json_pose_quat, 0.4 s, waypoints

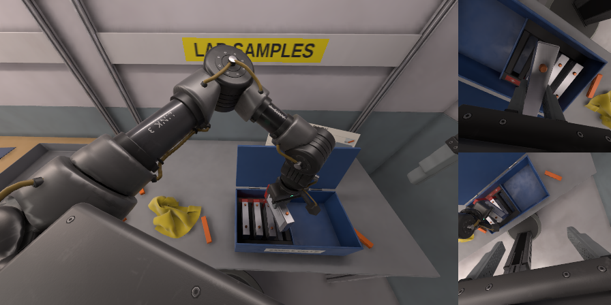R 373 -266 1336, 0 0 -100, 0 -100 0, 110. L 413 -49 1021, -1 1 -100, -59 80 1, 27. Base. Head 22 47. Camera 125 30 1546, 63 25 -73, 37 -93 0
{"right": {"position": [0.373, -0.266, 1.336], "rotation": [0.000, 1.000, 0.000, 0.000], "gripper": 0.110}, "left": {"position": [0.413, -0.049, 1.021], "rotation": [0.002, 0.313, -0.950, -0.005], "gripper": 0.027}, "base": [0.000, 0.000, 0.000], "head": [0.382, 0.819]}

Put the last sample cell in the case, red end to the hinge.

{"right": {"rotation": [0.000, 1.000, -0.001, 0.000]}, "left": {"position": [0.430, -0.086, 1.002], "rotation": [0.002, 0.174, -0.985, 0.001], "gripper": 0.012}}
